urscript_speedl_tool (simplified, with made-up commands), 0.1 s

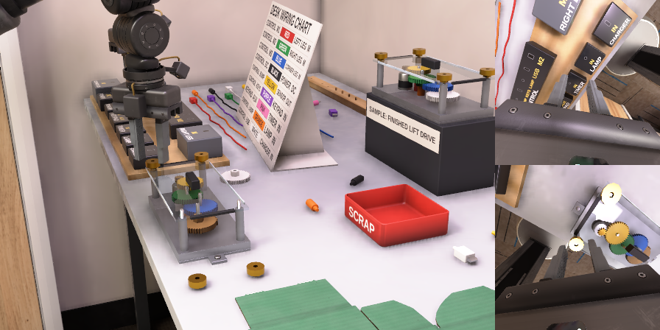R -180 372 1077, 0 100 0, 90 0 -44, 38. L -240 318 1390, 0 100 0, -81 0 -59, 35. Base. Camera 1272, -1 35 94, 100 3 0

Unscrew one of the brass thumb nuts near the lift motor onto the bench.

right: speedl(in_tool([0.007, 0.002, 0.008, 0.00, 0.00, 0.00]), a=5)
right: rq_move(167)
left: speedl(in_tool([0.000, 0.000, 0.000, 0.00, 0.00, 0.00]), a=5)
left: rq_move(174)
set_base([0.000, 0.000, 0.00])
